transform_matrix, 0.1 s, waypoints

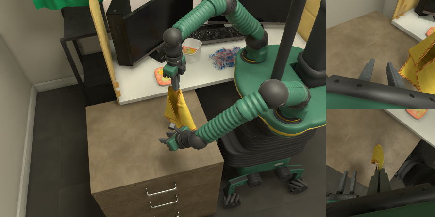R 517 8 268, 0 0 -100, -68 -74 0, 2. L 605 150 105, 41 -62 -67, -83 -55 1, 34. Base. Camera 671 887 1176, -6 -65 -76, -98 19 -8
right matrix: 0.738 -0.675 0.001 0.517 -0.675 -0.738 0.002 0.008 -0.001 -0.002 -1.000 0.268; gripper: 0.002
left matrix: 0.378 -0.832 0.405 0.605 -0.558 -0.554 -0.618 0.150 0.739 0.008 -0.674 0.105; gripper: 0.034
base: 0.000 0.000 0.000

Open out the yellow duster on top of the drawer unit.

right matrix: 0.646 -0.763 -0.003 0.534 -0.763 -0.646 0.002 -0.033 -0.003 0.001 -1.000 0.287; gripper: 0.000
left matrix: 0.341 -0.849 0.403 0.608 -0.544 -0.528 -0.652 0.106 0.766 0.003 -0.642 0.096
